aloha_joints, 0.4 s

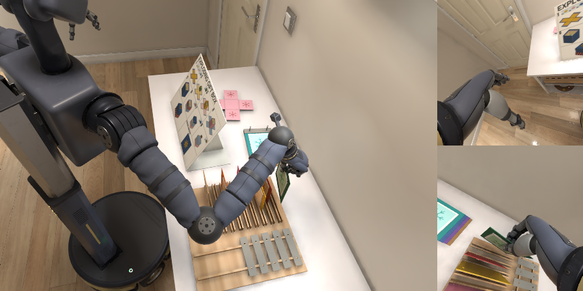R joints -11 68 27 103 54 -84 43, 440 -567 191, -5 15 -99, 75 -65 -14, 0, tips 15 36 126, 20 51 123, 5 49 122, -10 40 62, -21 39 56. L joints 61 124 -41 142 101 -58 30, 317 374 342, 0 0 -100, -100 0 0, 96, tips 15 12 123, 21 -106 124, 4 -106 125, -13 -107 122, -28 -104 102. Torso joints 720. Base. Camera -168 -729 1002, 50 38 -78, 66 -75 6
[1.058, 2.169, -0.709, 2.479, 1.770, -1.021, 0.523, 1.00, 0.015, 0.012, 0.123, 0.021, -0.106, 0.124, 0.004, -0.106, 0.125, -0.013, -0.107, 0.122, -0.028, -0.104, 0.102, -0.191, 1.185, 0.472, 1.798, 0.951, -1.471, 0.752, 0.00, 0.015, 0.036, 0.126, 0.020, 0.051, 0.123, 0.005, 0.049, 0.122, -0.010, 0.040, 0.062, -0.021, 0.039, 0.056, 0.720, 0.000, 0.000, 0.000]

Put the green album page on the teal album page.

[1.058, 2.168, -0.707, 2.478, 1.771, -1.022, 0.523, 1.00, 0.015, 0.012, 0.123, 0.021, -0.106, 0.124, 0.004, -0.106, 0.125, -0.013, -0.107, 0.122, -0.028, -0.104, 0.102, -0.136, 1.222, 0.501, 1.635, 1.067, -1.509, 0.785, 0.00, 0.014, 0.043, 0.123, 0.020, 0.044, 0.120, 0.005, 0.044, 0.119, -0.010, 0.040, 0.062, -0.020, 0.039, 0.056, 0.719, 0.000, 0.000, 0.000]
